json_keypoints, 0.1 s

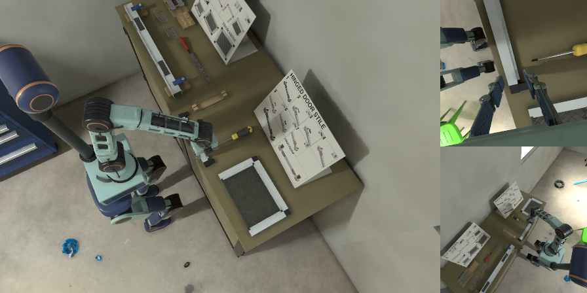R 389 -136 62, 0 12 -99, 100 0 0, 47. Base. Camera 236 -599 1355, 16 33 -93, 88 -47 -1
{"arm": {"points": [388.7, -150.1, 181.5, 355.9, -135.8, 62.2, 422.6, -136.0, 62.5]}, "base": [0.0, 0.0, 0.000]}

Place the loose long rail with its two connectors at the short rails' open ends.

{"arm": {"points": [385.9, -101.0, 184.2, 352.9, -96.1, 64.2, 419.7, -96.3, 64.4]}, "base": [-0.1, 0.0, 0.000]}
